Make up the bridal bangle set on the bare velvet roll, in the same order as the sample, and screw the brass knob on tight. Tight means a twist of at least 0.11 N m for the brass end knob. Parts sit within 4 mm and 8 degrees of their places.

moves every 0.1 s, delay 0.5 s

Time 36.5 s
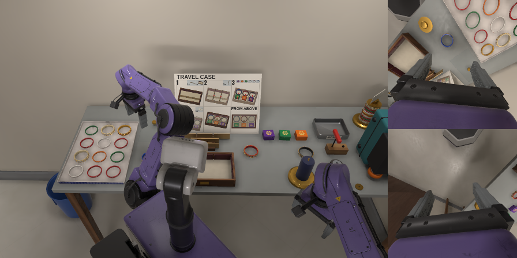C545 R579706356501600499436501577094e579662273 L434714478500600501436499577094e481649409

hold
B505500500
B517500500
B533500500
B546500500
B554500500
B554500500
B546500501
B534500501
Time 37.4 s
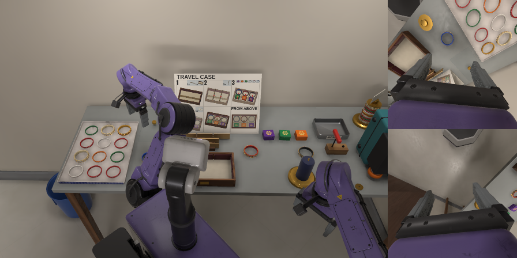C545 R583705360501600499436501577094e584662277 L438714481500600501436499577094e486649413

B518500500
hold
hold
hold
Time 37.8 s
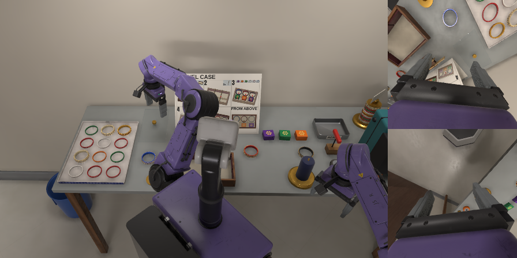C545 R602706375500600498436501577094e600662291 L457715497499600500436499577094e502649428

hold
hold
hold
hold
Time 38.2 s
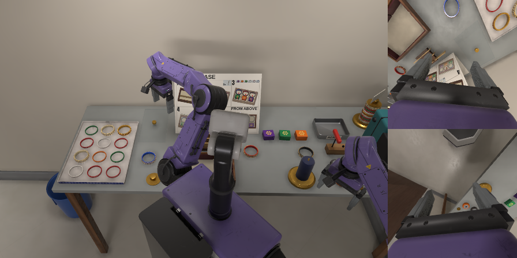C545 R605706378501600499436501577094e604662294 L460715499499600500436499577094e506649431

R500501500500501501500 L495500499
R502504502500503503500e507507502 L491501498499500501500
R504507504500506507500e513513504 L483504497497500503500
R506510506501508510500e516515505 L475506495496500505500
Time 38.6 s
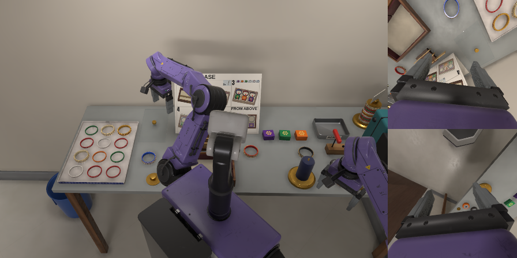C545 R605706378501600499436501577094e604662294 L460715499499600500436499577094e506649430

R509513508501510513500 L467507494495500506500
R511516510501512515500 L462507493495501507500
R512517511501514516500 L459507492494501507500
R513517512501514516500 L458507492494501508500e492506519
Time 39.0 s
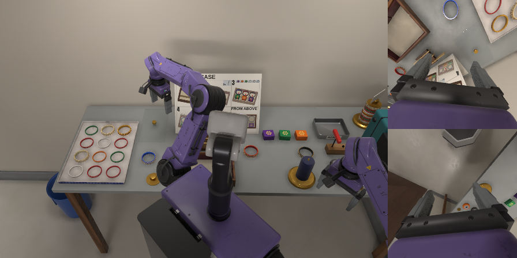C545 R605707378499600499437500578094e604662294 L457715499499600500436499577094e505649431

R514516513501514516500 L457507492494500508500e492508521
R513515514501514516500 L457508492494500508500e492509521
R513515514501514516500 L458508491494500508500e491508520
R512515513501514516500 L458508490494501508500e491507519
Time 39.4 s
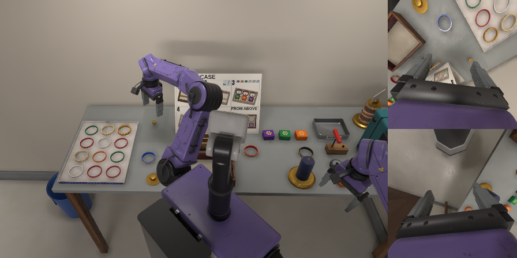C545 R608712381481598501450489586094e611668297 L445717496491599493436500577094e502649437

R512515513501514517500 L458508489494501508500e490508519
R512514513501514517500 L457508490494501508500e488509520
R512514514501514517500 L457508491494501508500e487510521
R512513514501514516500 L457507492494500508500
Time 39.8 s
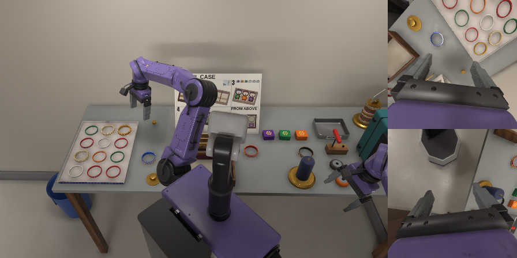C545 R613717386463593506468481593094e615674300 L430720493483598486437500577094e499652444

R513514514501514516500 L457507493495500508500
R514514514502514516500 L457506494495501509500
R515514514502514516500 L458507494494501509500
R516514515501514516500 L458507495494501508500
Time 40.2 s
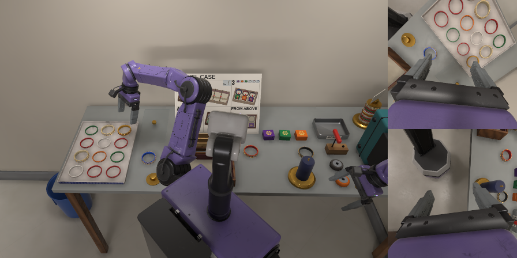C545 R617722390447584514488476596094e619679302 L416723490474594479437500578094e494655451

R515514515501514516500 L458508494494500508500
R514514515501514516500 L458509493494501508500e482518519
R514514514501514517500 L460510491495501508500e484519518
R515515514501514517500 L461511490495501508500
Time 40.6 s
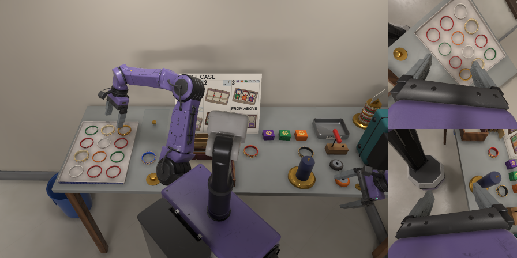C545 R621726395436574524506475596094e621683304 L403725488467591474438500578094e490657456

R516515514501514516500 L462514489495500508500
R516515513501514516500 L462518490495500508500
R515515513501514516500 L463521489495500507500
R515515514501514516500 L464522489495501507500
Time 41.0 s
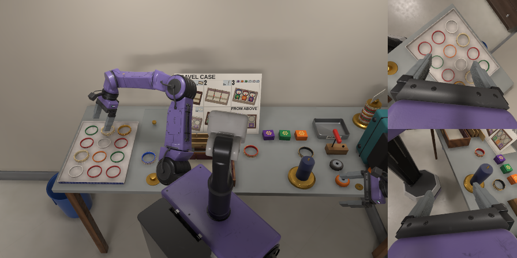C545 R626732400427558537529478593094e624691307 L387728485458585467438500579094e481664464

R516514514502514516500e504525503 L466523488495501507500
R516514514502514516500e503527501 L467523487495500507500
R516513513501513515500e503529502 L469522488496500507500
R514512511501512514500e502526501 L473520490496500506500
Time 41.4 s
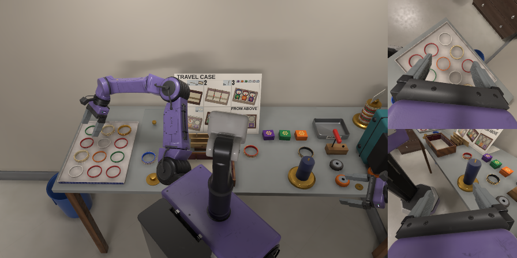C545 R631737405424543549548485587094e626698309 L374734481451578462438500579094e475670469

R511509509501509510500e501521501 L479515493
R508506506500506507500e500515500 L486510496498501503500e492510503
L492504497e496506503
R502500501500502502500
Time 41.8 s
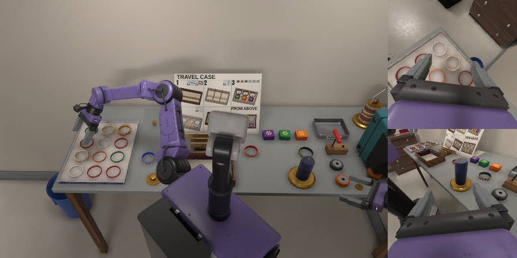C545 R637742410426528562563494578094e627707310 L362741476446572457438500579094e468678473

hold
hold
L500500500
hold
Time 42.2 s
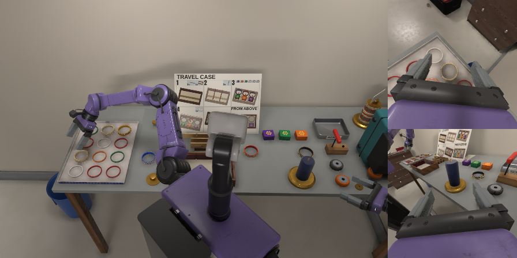C545 R640744412429521568569501572094e627712311 L356745474443568455439500579094e464682475

L500501500500500500488
L500504500
L500508500
L501514500
L501520501
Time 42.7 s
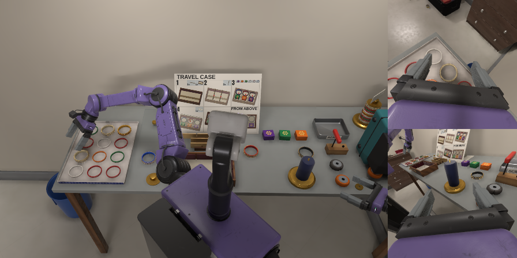C545 R640744412430521568570501571094e627713311 L356746474442568455439500579094e464683475

L501525501
L501528502
L500528501
L500526501501500500500
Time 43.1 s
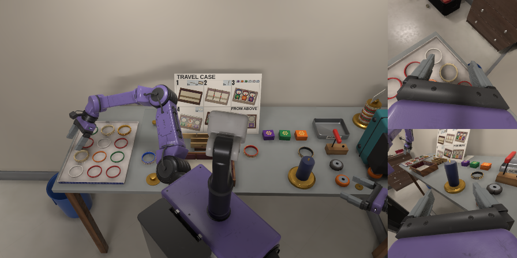C545 R640744412430521568570501572094e627713310 L356748474442568455439500579082e464684475

L500523500
L500518501
L501513501
L501508500
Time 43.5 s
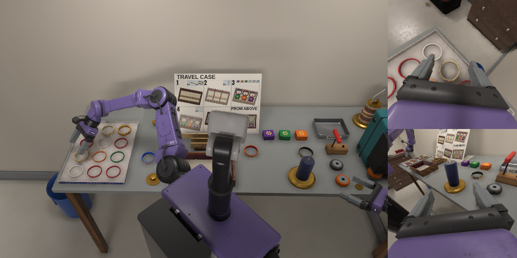C545 R640744412430521568570501572094e627713310 L356757475442568455439500579082e462688477

hold
hold
hold
L499505500
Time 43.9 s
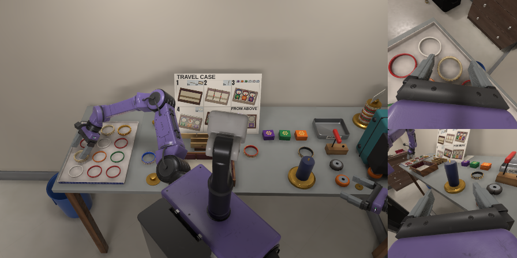C545 R640744412430521568570501572094e627713310 L356764475442568455439500579082e461691477

L499509500
L499513499
R500500500 L499513500500500501500
hold
L500504500
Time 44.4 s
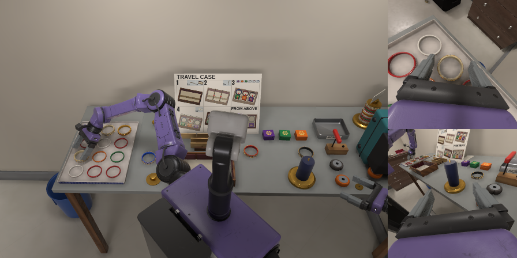C545 R640744412430521568570501572094e627713310 L357765475442568456439500579082e461691477

hold
hold
hold
L500500500500500500497
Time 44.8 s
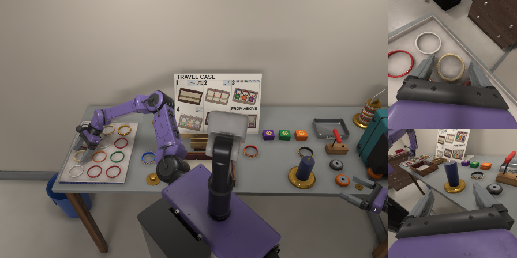C545 R640744412430521568570501572094e627713310 L356768475442568456439499579082e460693478

L500500500500500500496
hold
L500500499500500500497
hold
L500500499500500500497
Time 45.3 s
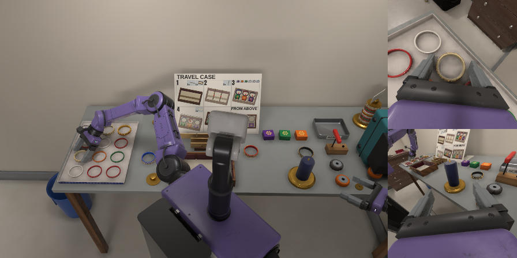C545 R640744412430521568570501572094e627713311 L356769475442568455439499579082e460694478

hold
L500500500500500500497
hold
L500500500500500500497
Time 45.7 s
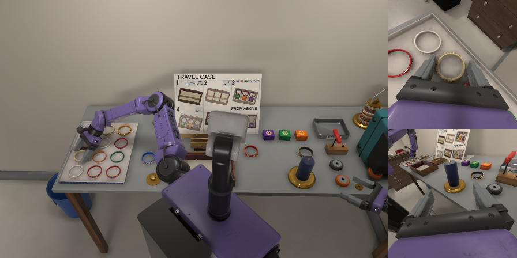C545 R640744412430521568570501572094e627713311 L356769475442568455439499579075e460694478

hold
hold
hold
hold
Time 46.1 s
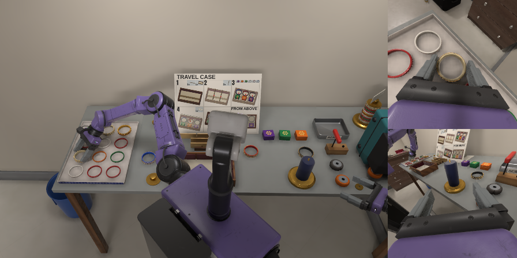C545 R640744412430521568570501572094e627713311 L356769475442568455439499579069e460694478

R500501500 L500499500
Re500499501 L500496500e500498501
Re500496502 L500491500e500494501
Re500492503 L500486500e500489501
Re500490504 L500483500e500484500
Re500488505 L500479500e499480500
Re500487506 L500477500e499477500
Re499486507 L500475500e499476500
Re499486507 L500475500e499475500
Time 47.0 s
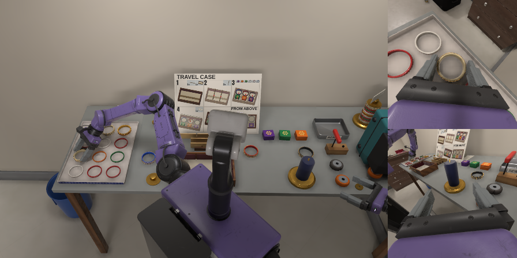C545 R640744413430521568570501572094e627712311 L356768475442568455439499579069e460693478

Re499487507 L500477499e499477500
Re499488506 L500479499e499479500
R500500500e499489506 L500482500e500482500
Re499491504 L500485500e500485500
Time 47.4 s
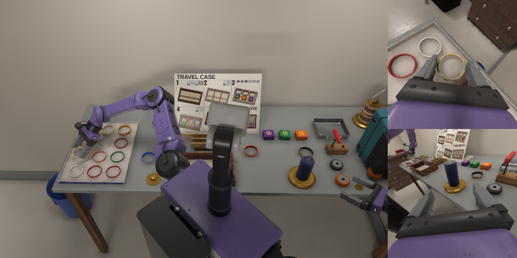C545 R640744413430520568570501572094e627707313 L356760475442568455439499579069e460684478

R500499500 L500489500
hold
hold
hold
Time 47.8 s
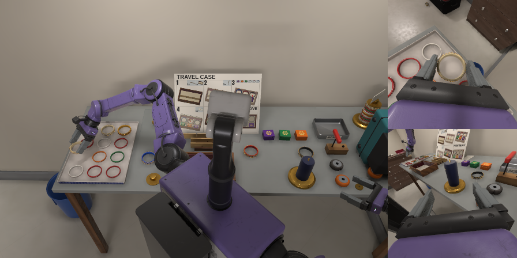C545 R640744413430520568570501572094e627703315 L356753475442568455439499579069e460677478

hold
hold
Le494491497
Le489485494
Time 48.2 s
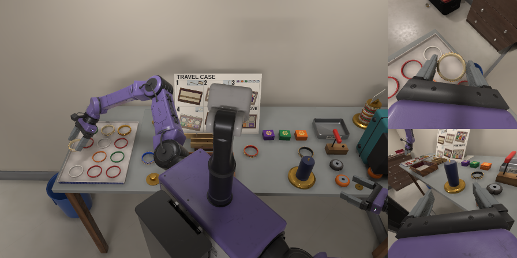C545 R640744413430520568570501572094e627702316 L356749475442568455439499579069e460674478

Le485480491
Le484481490
Le484482489
Le483483488
L502499500e487485490
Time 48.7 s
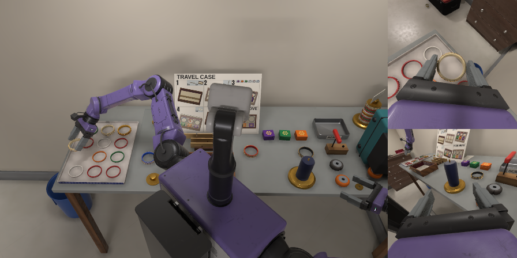C545 R640744413430521568570501572094e627701316 L356749475442568455439499579069e459672477

L506498501500501500500e495488494
R500500499 L513497504500502500500
L523496508500504500500
L534493511499506500500
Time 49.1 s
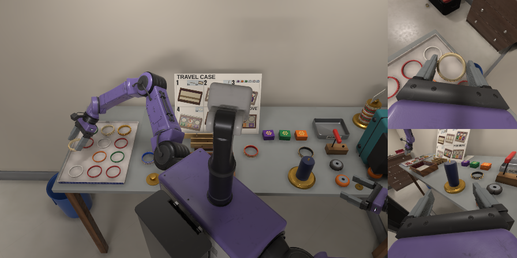C545 R640744413430521568570501572094e627701316 L356749475442568455439499579069e455667474

L546489514499508500500
L553486516500510499500
L555484518500510499500
L555484519500510499500
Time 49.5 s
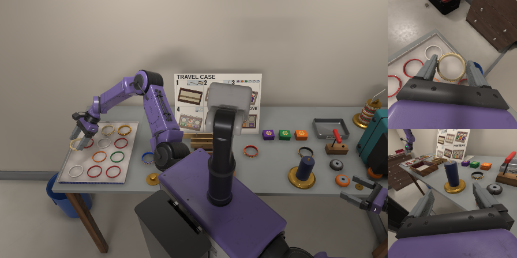C545 R640744412430521568570501572094e627701316 L360749476441568457440499580069e454661472

L555484519499510500500
L557485519499511500500
L559485519499511500500
L561486519500511499500
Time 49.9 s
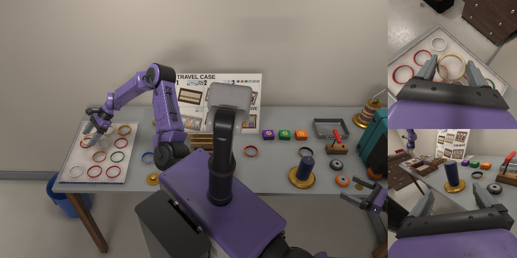C545 R640744412430521568570501571094e627701316 L374745481437568462448499585069e464656472

L562486518500512499500
L562488517500513499500
L561489516500515500500
L562490514500517500500
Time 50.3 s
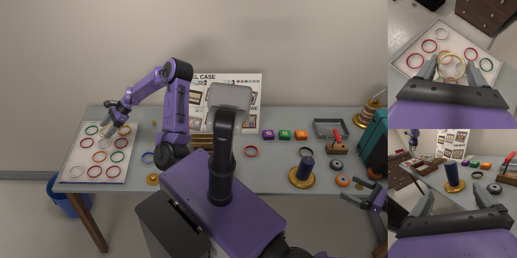C545 R640744412430521568570501572094e627701316 L395739488432568471461500592069e484647466

L563491513500519499500e529485465
L563492513500519499500e524486465
L562493514500519499500
L562495515500519500500
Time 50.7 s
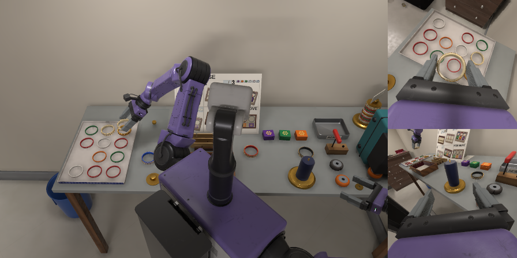C545 R640744412430521568570501572094e627701316 L416735494429568482476500597069e498642458

L563497515499520500500
L565497514499520500500
L565496511500520499500
L564495507500520499500
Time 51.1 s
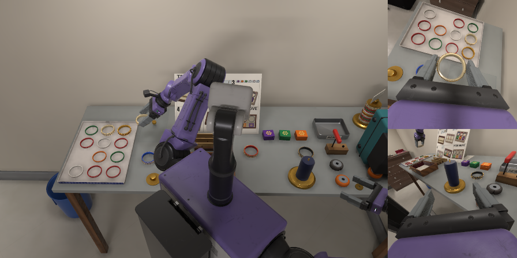C545 R640744412430521568570501572094e627701316 L435732499427568497495500600069e506639449

L562495502500520499500e508493469
L562496499500519499500e498489474
L565496498500519499500e492487479
L567497498500520499500e487487486
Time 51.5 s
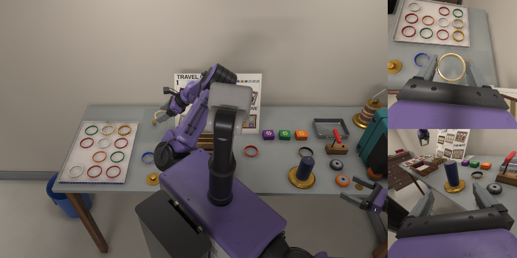C545 R640744412430521568570501572094e627701316 L459731504428568516521500598069e516637436

L568497499500520499500e486488492
L568498499500520499500e490492495
L568499498500520499500e491494499
L568499496500520499500e496497499
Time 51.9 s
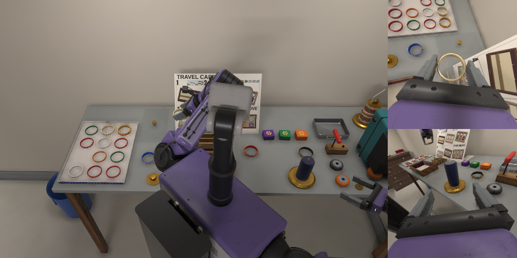C545 R640744412430520568570501572094e627701316 L480729504434568532543500590069e517634426

L568499495500520500500e495498503
L566499491500520500500e499500500
L563499483500519499500e498499499
L559498475500518499500e497497497
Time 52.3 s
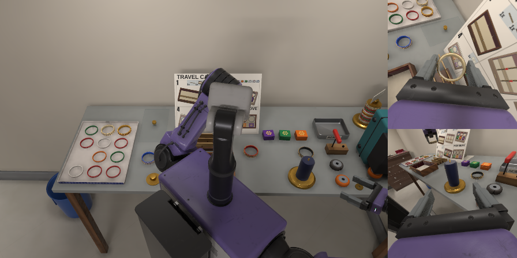C545 R640744412430521568570501572094e627701316 L503729504443568546563500578069e514631424

L556497468500517499500e494496500
L555497464500516499500e497498498
L555497462500516500500e499500502
L555497462500516500500e503502500
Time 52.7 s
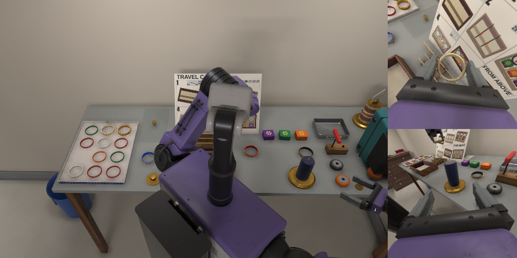C545 R640744412430521568570501572094e627701316 L523729502454568557578500563069e513631424

L554498462499516500500e504504506
L553499463499516499500e507505503
L552500464499516499500e510507505
L552501465500516499500e512510505
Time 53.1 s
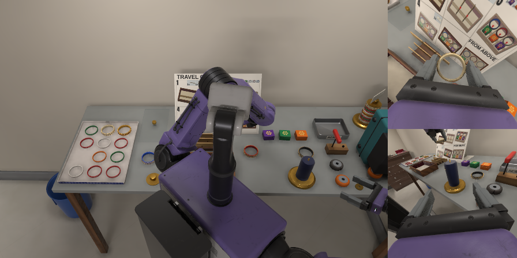C545 R640744412430521568570501572094e627701316 L545728490468568566590500544069e512630423

L552500464500516500500e515511502
L553499463500516500500e517512497
L552498461500516500500e517513501
L552497461500516499500e517514501
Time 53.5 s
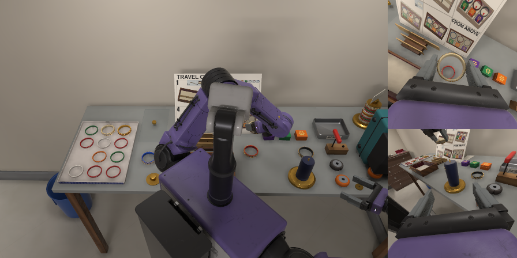C545 R640744412430521568570501572094e627701316 L561727479479569570596500529069e514631424

L552497461500516499500e517517503
L553498462500516499500e520520504
L554501463500516500500e523525506
L550507467500514500500e524529507
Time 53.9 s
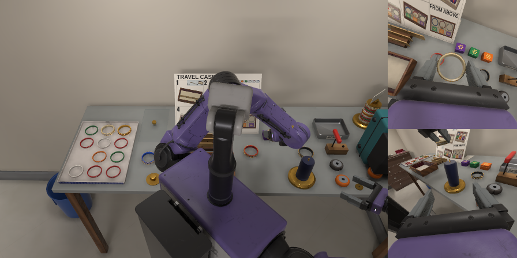C545 R640744412430521568570501571094e627701316 L579727467492568573599500510069e518635424

L538517475500511500500e522531510
L524522484500507499500e517528511
L512521493500504499500e511520509
L504515498
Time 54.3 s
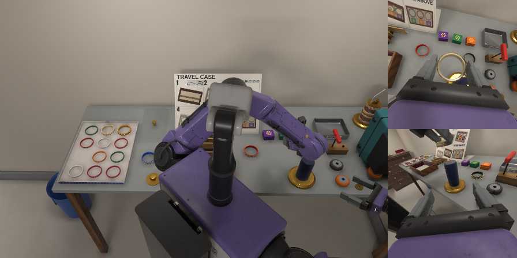C545 R640744412430521568570501571094e627701316 L600726452508568573599500490069e527642425

hold
L499504500
hold
hold
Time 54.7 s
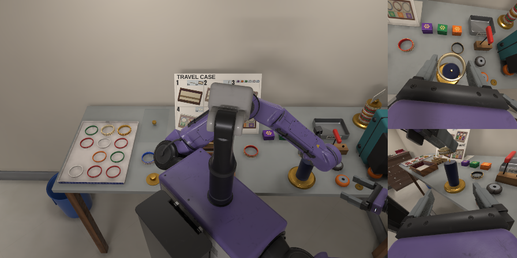C545 R640744412430521568570501571094e627701316 L610732445515568571598500480069e533652428

hold
L499501500
L499502500
L498505499
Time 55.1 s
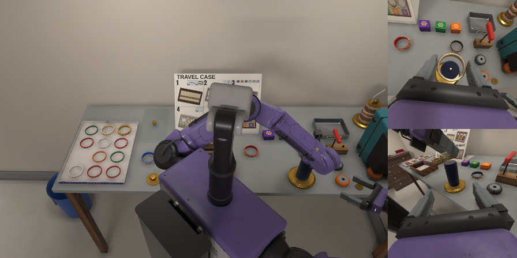C545 R640744412430521568570501572094e627701316 L610734445516568571598499479069e534653429

L498508499e502506505
L499510499500501501500e503509508
L499511500e504511509
L500512500e504510506
L500512501e504508503
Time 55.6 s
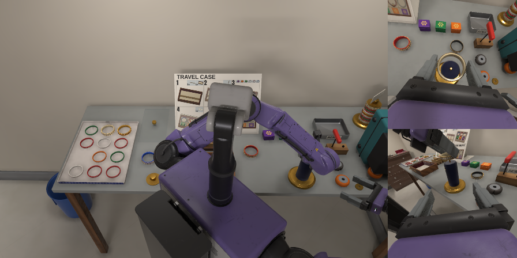C545 R640744412430521568570501572094e627701316 L610735445516568571598499479069e534653429

L500512500e504507501
L499511501e503506500
L499510501e502505500
L499506501e502504500
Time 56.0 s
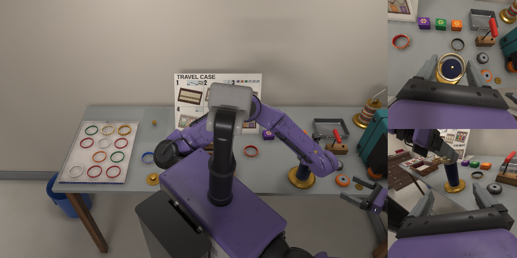C545 R640744412430521568570501572094e627701316 L610739445515568571598500478069e535656431

L499503500
hold
hold
hold
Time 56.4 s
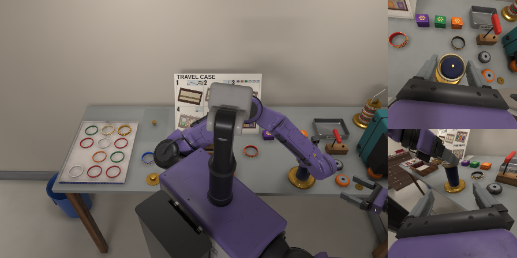C545 R640744412430520568570501572094e627701316 L610742445516568571598500478069e536658431

hold
hold
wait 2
L499501500
L500503500
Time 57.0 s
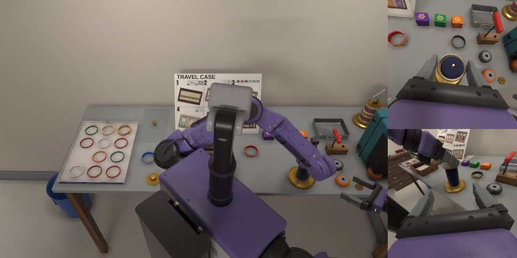C545 R640744412430520568570501572094e627701316 L610743445516568571598500478069e536659431

L500507499e503506501
L501511499e504511504
L501513499e504513506
L500515500e504514506
L499514500e504512505
L499514500
L499513500
L500513500
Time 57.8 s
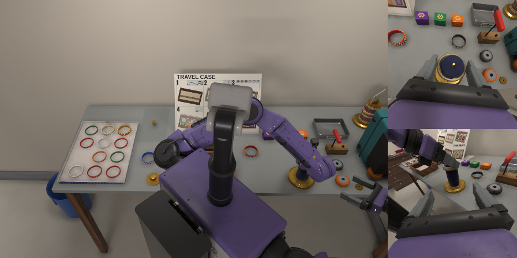C545 R640744412430521568570501572094e627701316 L610746445516568571598500478069e538662432

L500510500
L500507500
hold
hold
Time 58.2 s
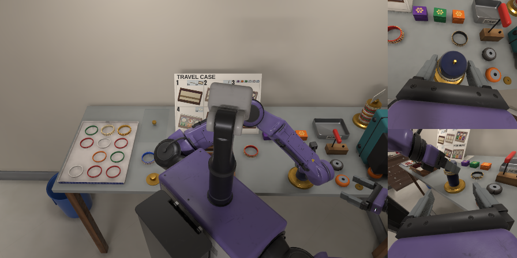C545 R640744412430521568570501572094e627701316 L610750445515568571598500478069e539665434

hold
L500501500501500499500e500503502
Le501506503
L500502500503500499500e502509503
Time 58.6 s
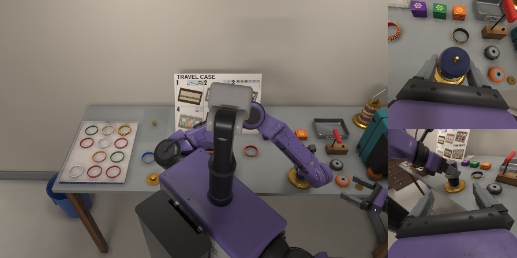C545 R640744412430521568570501572094e627701316 L610754445515568571598500478069e540667433

L501504500504500499500e503511502
L501506500505500499500e504513501
L501508500505500499500e504513500
L500510500e503514502
L499513500e503515503
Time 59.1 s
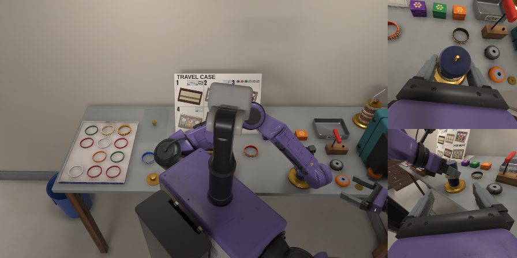C545 R640744412430521568570501572094e627701316 L610755445516568572598500478069e540668434

L499515500e502514503
L500516500
L501516500
L501515500e502515502
